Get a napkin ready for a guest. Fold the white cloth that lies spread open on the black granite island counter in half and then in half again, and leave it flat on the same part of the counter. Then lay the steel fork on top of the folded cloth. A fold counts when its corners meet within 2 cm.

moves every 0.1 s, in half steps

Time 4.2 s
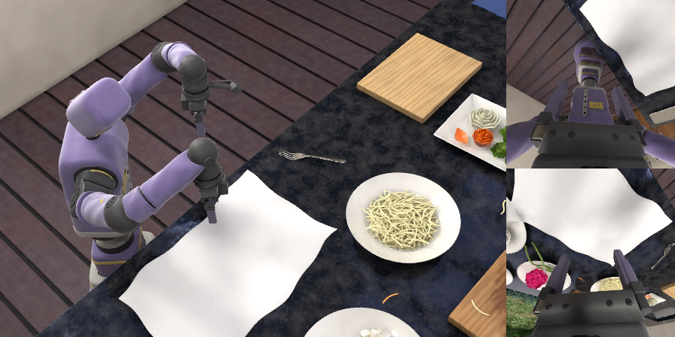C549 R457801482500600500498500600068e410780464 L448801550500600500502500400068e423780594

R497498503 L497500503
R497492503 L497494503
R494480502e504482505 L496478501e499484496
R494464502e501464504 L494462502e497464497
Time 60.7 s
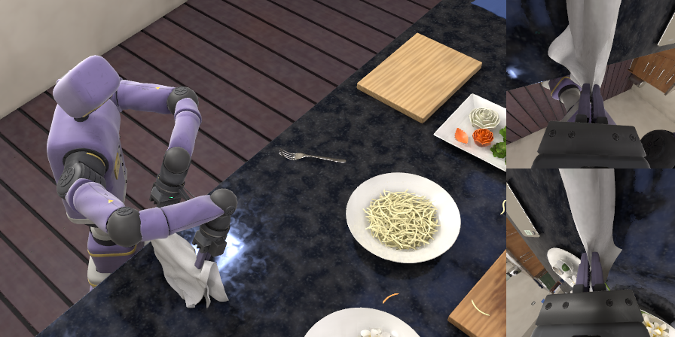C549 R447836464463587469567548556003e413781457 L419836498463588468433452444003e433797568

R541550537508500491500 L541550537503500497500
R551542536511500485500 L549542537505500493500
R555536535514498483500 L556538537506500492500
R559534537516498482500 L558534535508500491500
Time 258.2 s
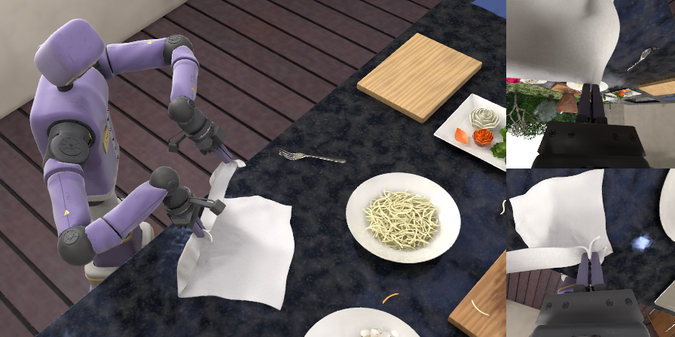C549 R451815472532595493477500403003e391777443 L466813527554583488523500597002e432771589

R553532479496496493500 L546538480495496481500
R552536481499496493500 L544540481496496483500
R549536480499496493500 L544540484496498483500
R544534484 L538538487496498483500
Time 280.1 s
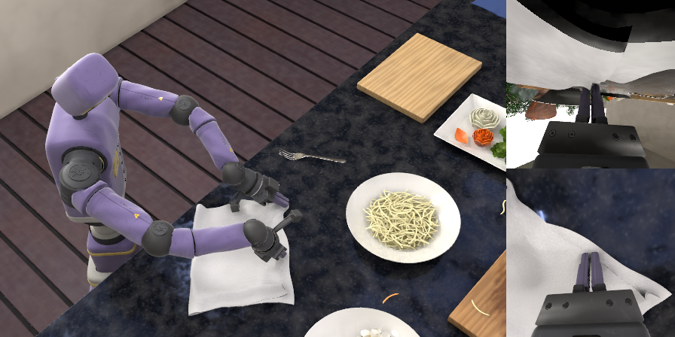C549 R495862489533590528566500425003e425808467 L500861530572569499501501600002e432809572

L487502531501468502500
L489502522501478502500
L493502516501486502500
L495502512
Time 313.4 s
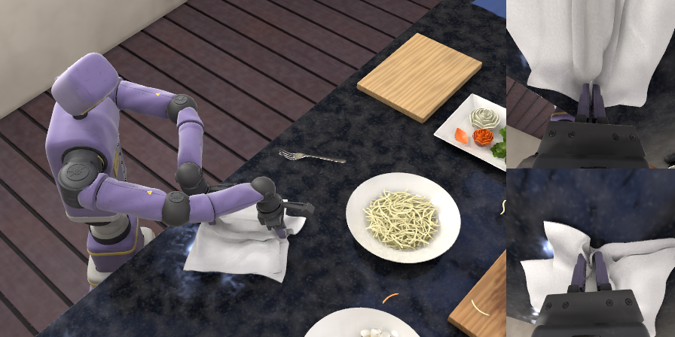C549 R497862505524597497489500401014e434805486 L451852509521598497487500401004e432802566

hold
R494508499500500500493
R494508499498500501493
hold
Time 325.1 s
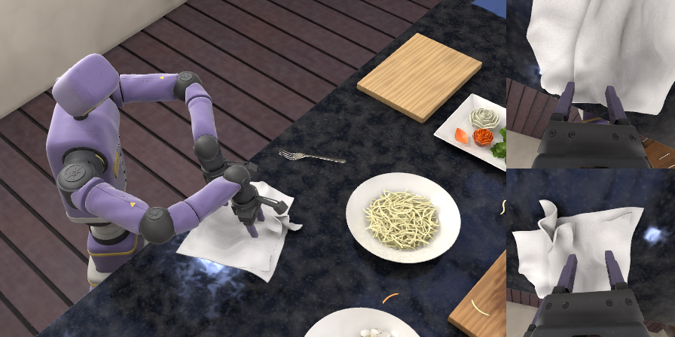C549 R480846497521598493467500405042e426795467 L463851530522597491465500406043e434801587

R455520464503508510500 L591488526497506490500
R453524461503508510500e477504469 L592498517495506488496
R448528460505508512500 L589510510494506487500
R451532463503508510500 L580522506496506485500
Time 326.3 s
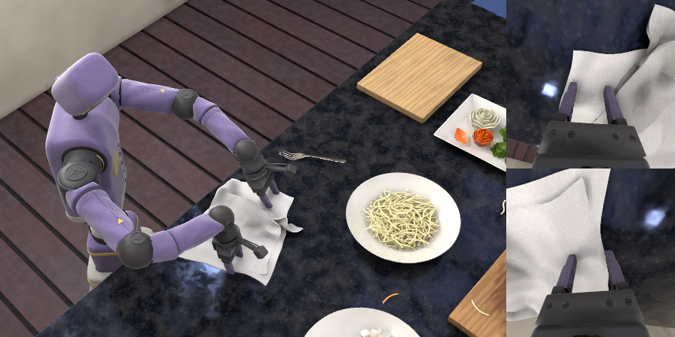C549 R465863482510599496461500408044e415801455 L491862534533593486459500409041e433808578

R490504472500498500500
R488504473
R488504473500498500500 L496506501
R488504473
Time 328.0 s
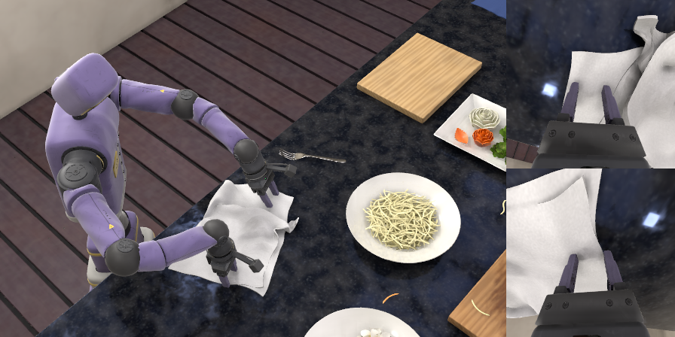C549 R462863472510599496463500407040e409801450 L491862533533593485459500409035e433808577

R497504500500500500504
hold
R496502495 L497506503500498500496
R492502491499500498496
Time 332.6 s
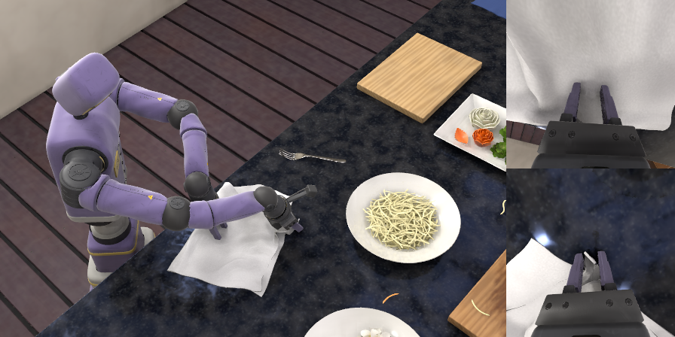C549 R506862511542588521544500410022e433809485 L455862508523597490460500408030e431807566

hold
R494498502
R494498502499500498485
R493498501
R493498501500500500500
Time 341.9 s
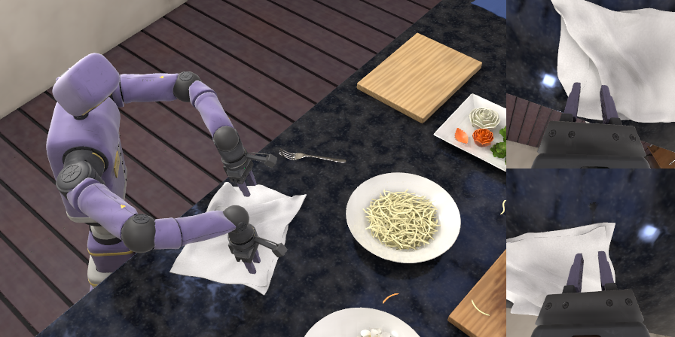C549 R478853474518598493466500406023e419790459 L478848533526596488460499409030e434800587

R493534514500500503500 L538538546499500496500
R494534508 L519548526
R495528504501500502500 L504554507
R496522501 L496546501
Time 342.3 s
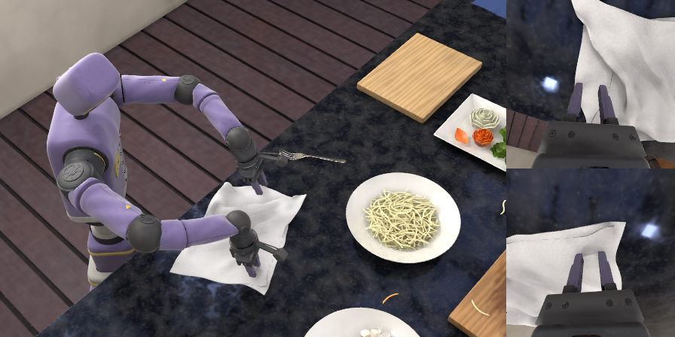C549 R478861475516599494467499406023e420793460 L484858539528595487460500409024e433806588

R496514501 L494534502e498512491
R492506496 L495518504
R488502492
R487502487
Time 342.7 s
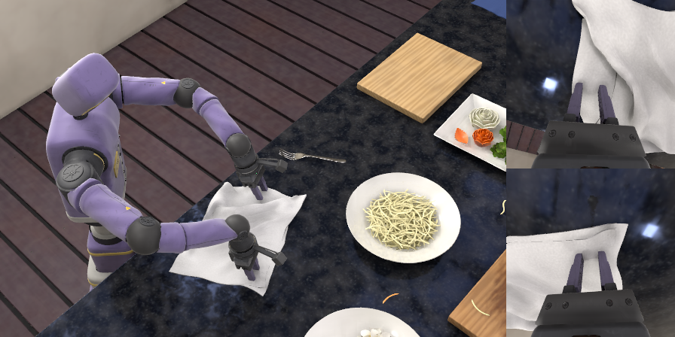C549 R477863474516599494467500406023e420795459 L483862539529595487459500409024e433807587

R484502484
R484502484
R485502489
R489502493
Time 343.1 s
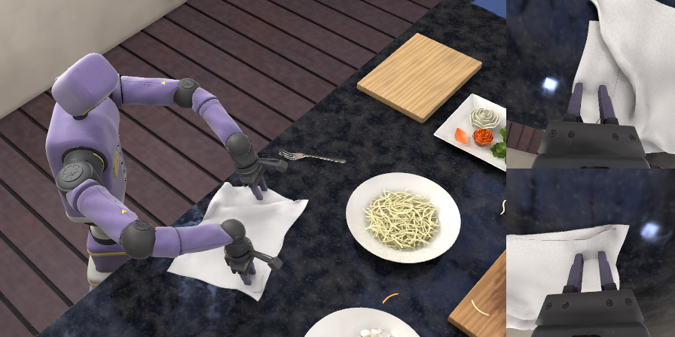C549 R475863471516599494467500406023e417794457 L483862539528595487459500409024e433807587

hold
hold
hold
R497500500
hold
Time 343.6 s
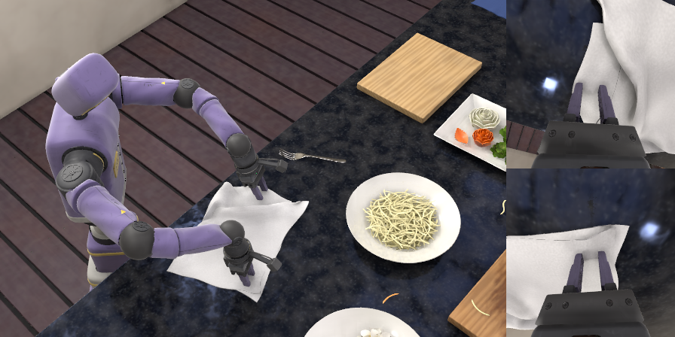C549 R474863470516599494466500406023e417795457 L483862539528595487460500409024e433807587

R493500498
R489500496
R486500496
R485500494
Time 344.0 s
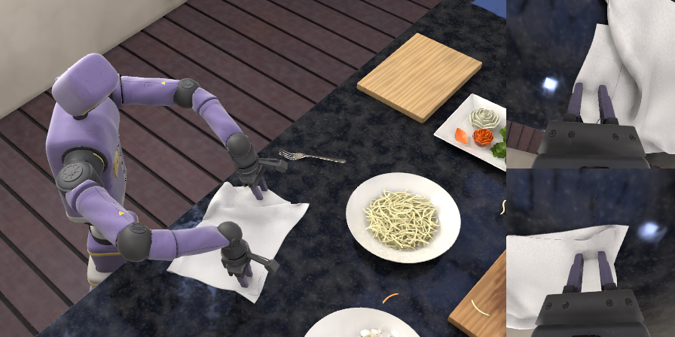C549 R473863469516599494466500406023e416794455 L483862539528595487460500409024e433807587

R486500493
R488500495
hold
hold
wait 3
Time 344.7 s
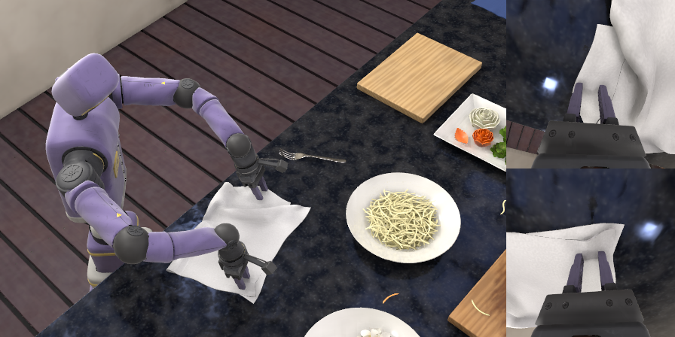C549 R471863468516599494466500406023e414794454 L483862539528595487459500409024e433807587

R496502501 L497478503500500500505
R496504501 L494448499500500500504
L484432484500502500500
L472434466500506500500
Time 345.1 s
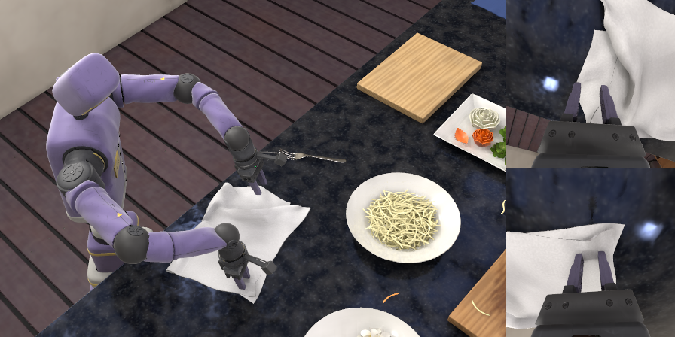C549 R471863468516599494466499406023e414794454 L482853538528595487459500409028e434802588

L457452445500508500500
R496506501 L445470431500510500503
L442484426500512500500
L440494425498514501504
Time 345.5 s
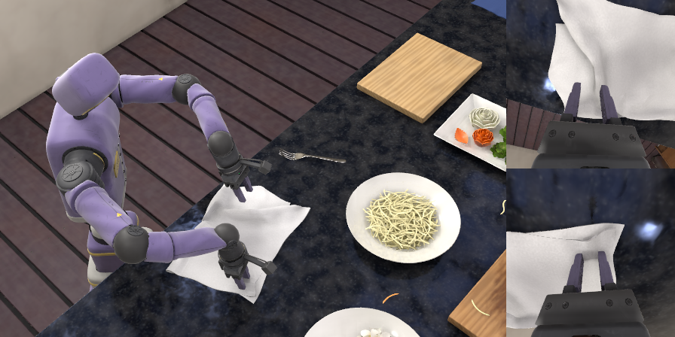C549 R471863468516598494466500406023e414794454 L472846523528595486452501412031e434799581

L439504426498514501500e496498451
L437514430500512500500
L439524436500512500500
L446534444498510501500
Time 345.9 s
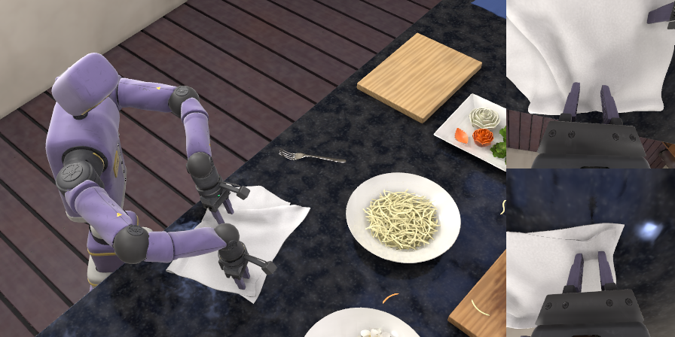C549 R471863468516599494466500406023e414794454 L458849507526595483444501417032e433800570

L466548468498506501505
L487554490
L496548501
L495536504
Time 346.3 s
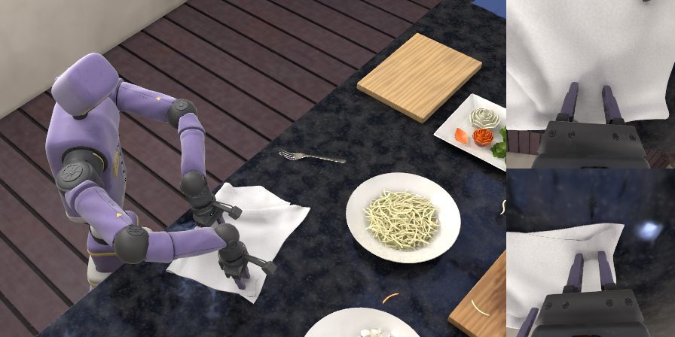C549 R471863468516599494466500406023e414794454 L454860502525595482442500419037e431806565

L492518509
L489504515
L485500520500500500496
L482500525501500502500
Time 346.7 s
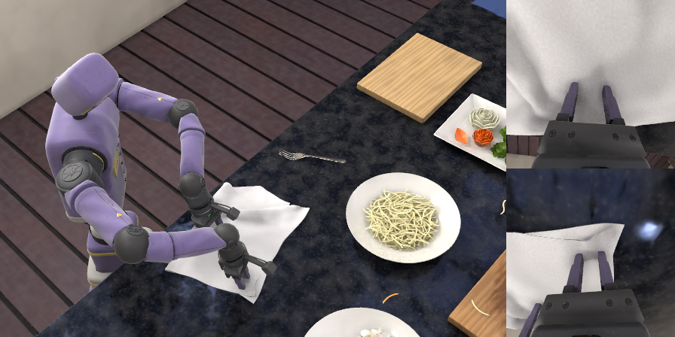C549 R471863468516599494466500406023e414794454 L452862505525595482442500419035e432808568

L480502527
L481502524501500502500e505494519
L481500524503500503500
L480500527
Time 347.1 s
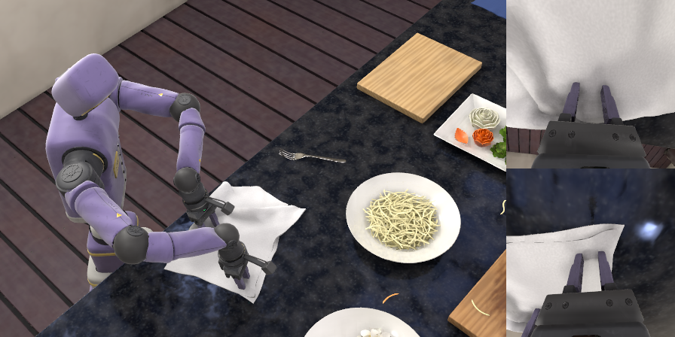C549 R471863468516599494466500406022e414795454 L449862509524595482441500419033e433806573

L482502525
L482502522501500502505
L485500520503500503500
L488500517
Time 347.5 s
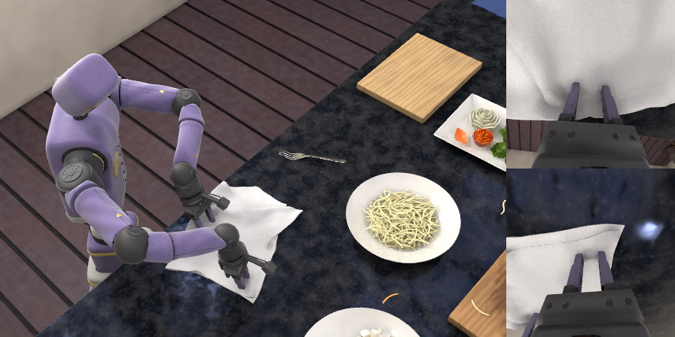C549 R471863469516599494466500406022e414795454 L446862514523596483441500419034e434806577

L490502510
L494502505501500502495
hold
hold
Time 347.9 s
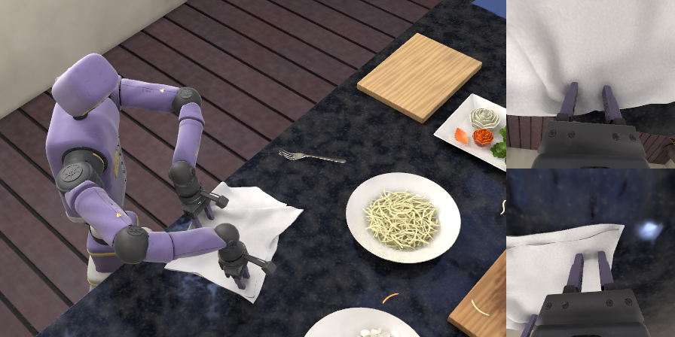C549 R471863469516599494466500406022e414795454 L445862515522596483442500419034e434806578

hold
hold
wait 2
R497478500 L498472501
R496452501500500500504e494478499 L499442506500500500497
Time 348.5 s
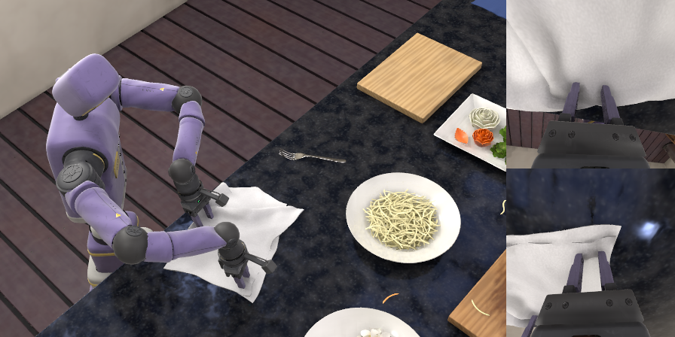C549 R471859468516599494466500406023e414794454 L445858515522596484442500419033e434805578

R495438512500502500500 L509430524500498500503
R492440525500504500505 L520432546501494502500
R491454533500506500500 L532448570504490505500
R492470540500508503500 L540464583505488506500
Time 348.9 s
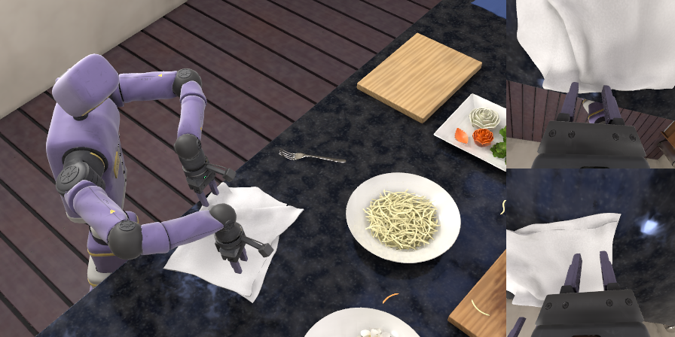C549 R470848473515599493463500407028e412789454 L451846526521597487446500416036e434797587

R490480547501510504500 L544474588504486505495
R488484554503510503504 L545478590504486505500e487486557
R483488564503512503500 L544480591504486505500e485488554
R480492576501514504500 L541480591503484503500e482492551
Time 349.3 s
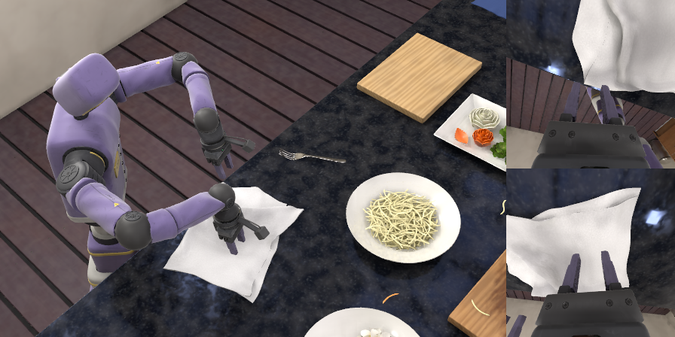C549 R468845486512599493455500411032e416786457 L461841545518598491455500411031e431794601

R476496590502514506500 L537480586503484503500e483492542
R471498597504514505500 L535484580503484503500
R472496598503514503500 L533486574501486502500
R475498598503514503506 L530486568501486502500
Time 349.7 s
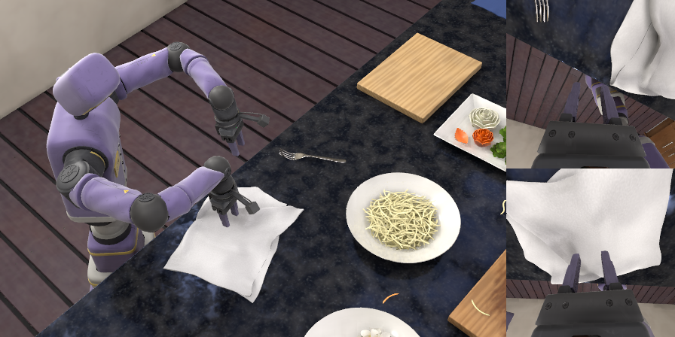C549 R463845508508599493445499416032e424783467 L469838562516598493465499406031e427793610

R478504599503514503500e538492567 L529490564500486500500
R481510596503514503500e537496576 L528492560502488499500
R485518585504510502500 L525492549502490499500
R486524571504508502497 L519494539500492500500
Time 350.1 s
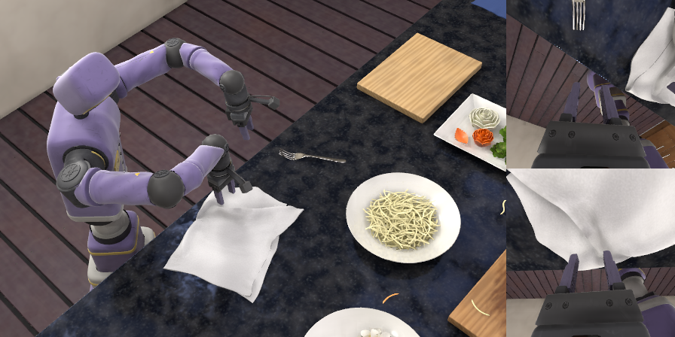C549 R459848528506600494438499422038e431782481 L476836575517598495474499404031e425793613

R491524555503508500500 L513496525500494500500
R495520541503506500500 L508496516502496499500
R497512521 L504496507
L498498501
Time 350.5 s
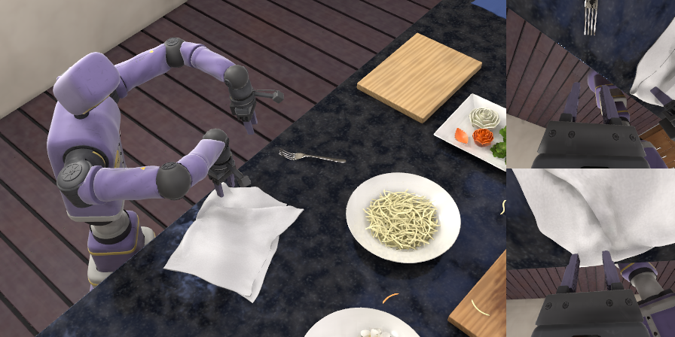C549 R459852535505600495435499424035e434785489 L478836578517598496476500403031e425793614

hold
hold
hold
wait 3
R496500495 L496498495
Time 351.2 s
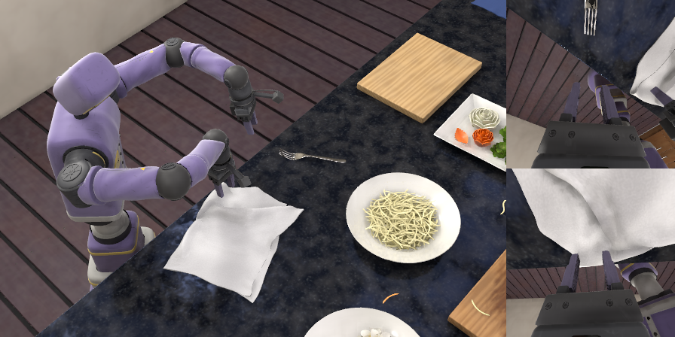C549 R459852535505600495435500424035e434785489 L478836578517598496476500403031e425793614

hold
hold
hold
R499516498
R497534497
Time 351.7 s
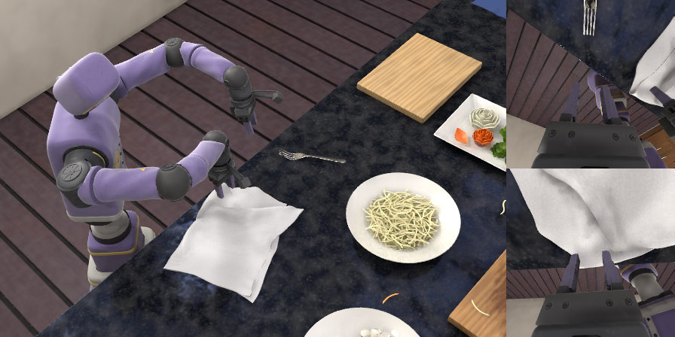C549 R459853535505600495435500424035e434786489 L478835578517598496476500403031e425793614

R496540498 L497500497
R497536500
R497528500
R496520498
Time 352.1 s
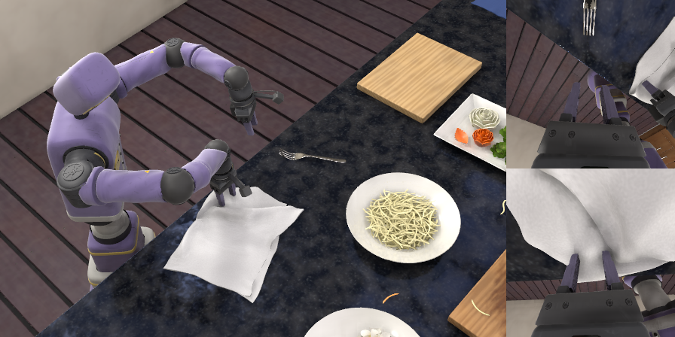C549 R459862535505600495435499424035e435791491 L478836577517598496476500403031e425793614

hold
R496502498500500500497
R497502497500500500509
R497502497500500500504
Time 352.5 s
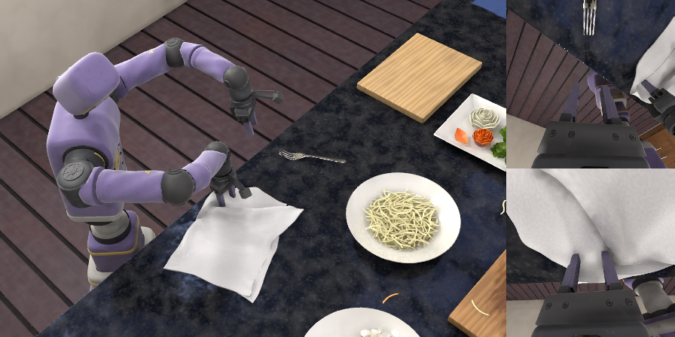C549 R459863535505600495435500424032e435791490 L478836577517598496476500403031e425793614

hold
R496500498498500501514
hold
R496502498500500500500
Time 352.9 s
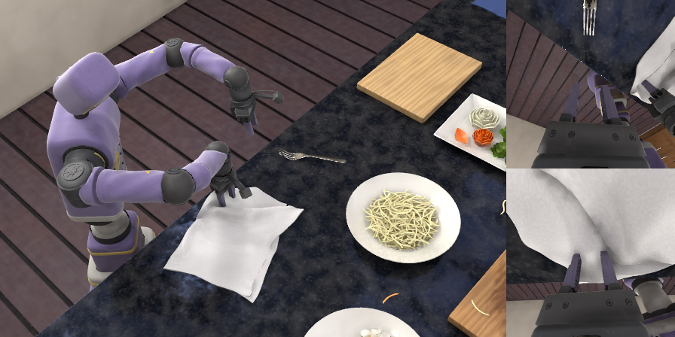C549 R459863535505600495435499424037e435791491 L478836577517598496476500403031e425793614

R496502498500500500490
R496502498500500500490
R497502500500500500490
R497500497500500500490
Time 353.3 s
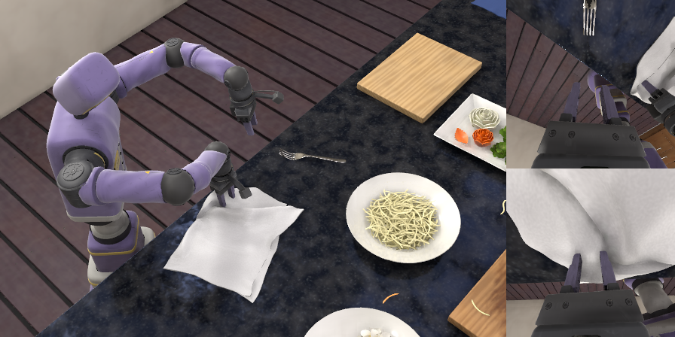C549 R459863535505600495435500424028e435791491 L478836578517598496476500403031e425793614

R496500495500500500490
R496502495498500501490
R496500498498500501497
R496500498500500500491
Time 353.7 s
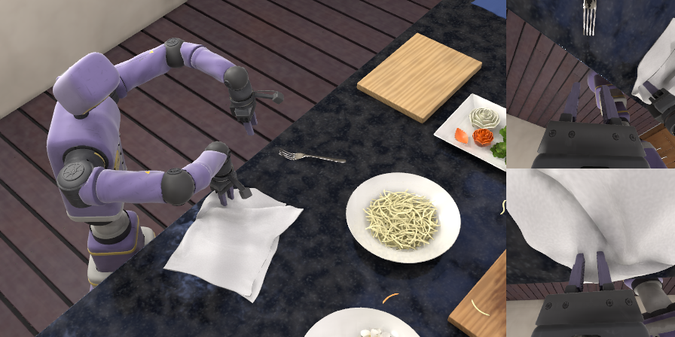C549 R459863535505600495435499424023e435791490 L478836577517598496476500403031e425793614

R495502497500500500490
R495502497500500500495
R496500495500500500503
hold
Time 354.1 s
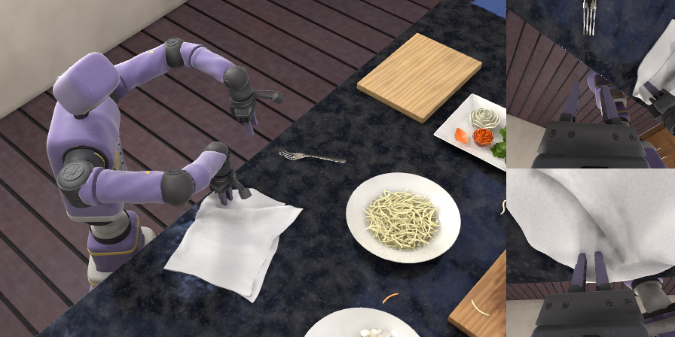C549 R459863534505600495435500424013e435791490 L478836577517598496476500403031e425793614

hold
R496502498500500500494
hold
hold
hold
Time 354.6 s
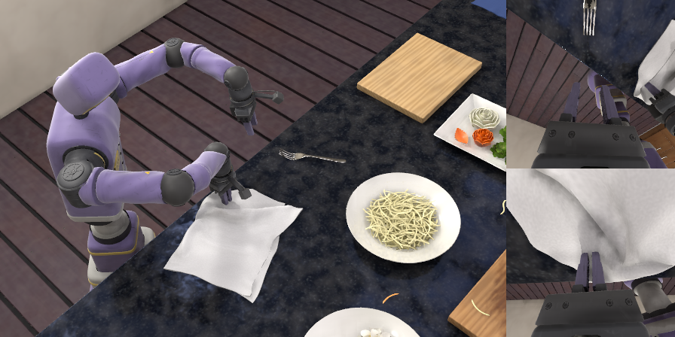C549 R459863534505600496435500424003e435791490 L478836577517598496476500403031e425793614

hold
hold
R495500497500500500495
hold
hold
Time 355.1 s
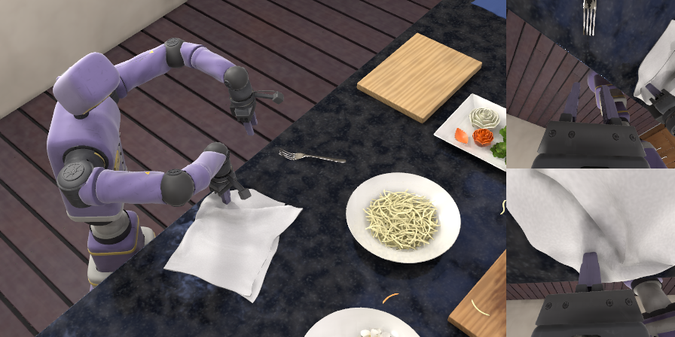C549 R458863534505600496435500424000e435791490 L478836577517598496476500403031e425793614

hold
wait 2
R498490494500500500516
R496482493500500500534
R495480491
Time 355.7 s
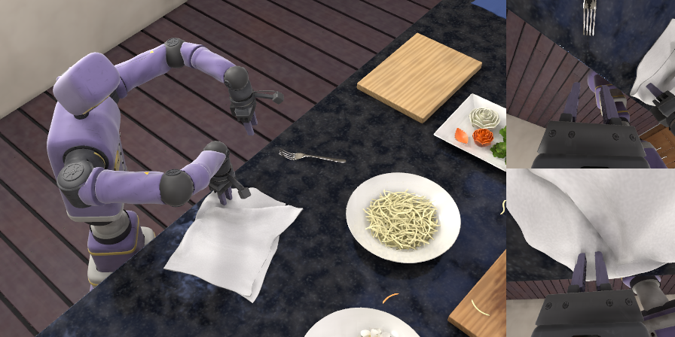C549 R458860533505600496435500424021e435790489 L478836577517598496476500403031e425793614

R497484490
R497496490
R495508491500500497500
R495514494
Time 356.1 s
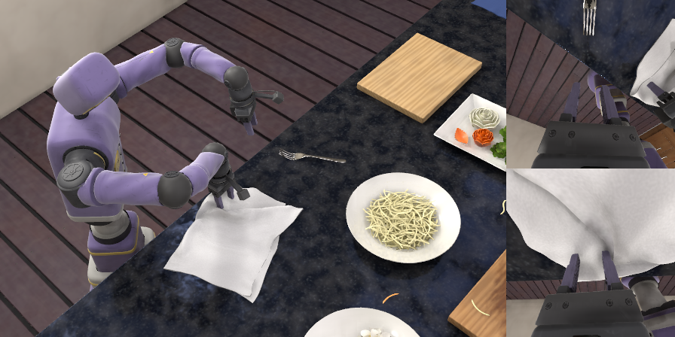C549 R458861531506600496435501424034e434789487 L478836577517598496476500403031e425793614

R496516498
R497514500
R499508498
hold
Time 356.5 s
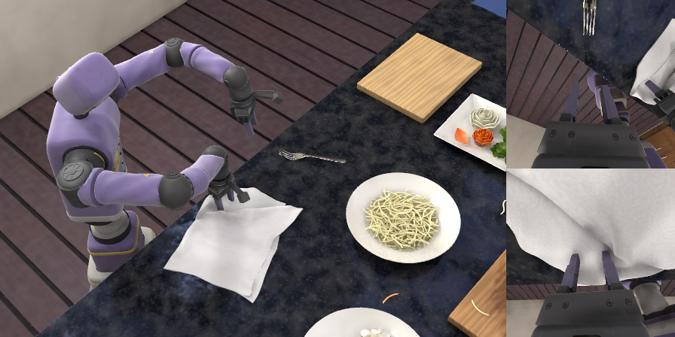C549 R458863531506600496435501424034e434791487 L478836577517598496476500403031e425793614

hold
hold
R497504500500500500490
R497504500500500500490
R500504500500500500490
